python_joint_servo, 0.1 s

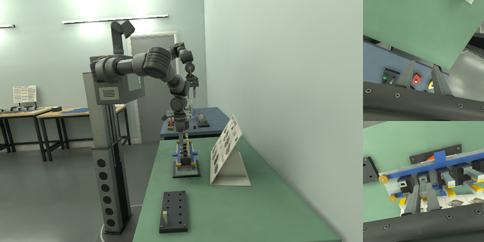R joints 95 30 -123 114 -61 -8 -20, 448 -231 186, 0 0 -100, -18 98 0, 13. L joints 120 38 -120 123 -69 14 -78, 451 269 362, 0 0 -100, -93 -36 0, 36. Torso joints 890. Base. Camera 645 -1278 552, -17 96 -23, 98 16 -6
right.servo_j([1.659, 0.528, -2.143, 1.991, -1.057, -0.137, -0.343])
right.gripper.move(0.013)
left.servo_j([2.090, 0.665, -2.086, 2.146, -1.206, 0.242, -1.356])
left.gripper.move(0.036)
torso.move(0.890)
base.move(0.000, 0.000, 0.000)

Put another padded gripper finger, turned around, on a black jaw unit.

right.servo_j([1.647, 0.527, -2.145, 1.975, -1.052, -0.134, -0.349])
right.gripper.move(0.000)
